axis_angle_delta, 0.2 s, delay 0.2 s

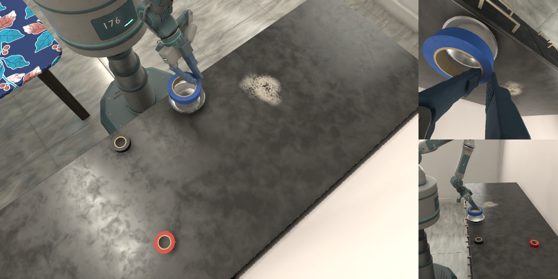R 425 112 91, 51 15 -85, -25 97 2, 15. Camera 873 -189 904, -28 22 -93, 63 78 -1

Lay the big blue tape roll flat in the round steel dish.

position: 0.5 -0.1 -3.7; rotation: -1.00 0.07 0.02 0.1; gripper: 0.0
